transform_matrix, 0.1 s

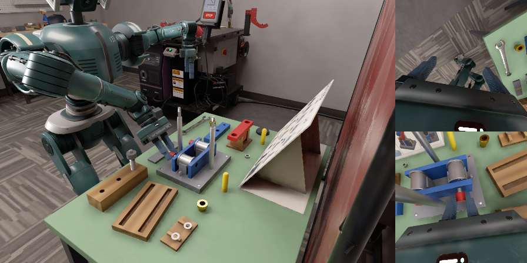R 462 -47 57, 67 0 -74, 0 -100 0, 21. L 210 430 181, 0 0 -100, 71 -71 0, 110. Base. Camera 897 -572 522, -47 74 -49, 84 54 1
right matrix: 0.741 0.000 0.671 0.462 -0.002 -1.000 0.002 -0.047 0.671 -0.002 -0.741 0.057; gripper: 0.021
left matrix: 0.706 0.708 0.003 0.210 0.708 -0.706 -0.003 0.430 0.000 0.004 -1.000 0.181; gripper: 0.110
base: 0.000 0.000 0.000

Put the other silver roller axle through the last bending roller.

right matrix: 0.736 0.000 0.676 0.464 -0.002 -1.000 0.002 -0.047 0.676 -0.003 -0.736 0.057; gripper: 0.000
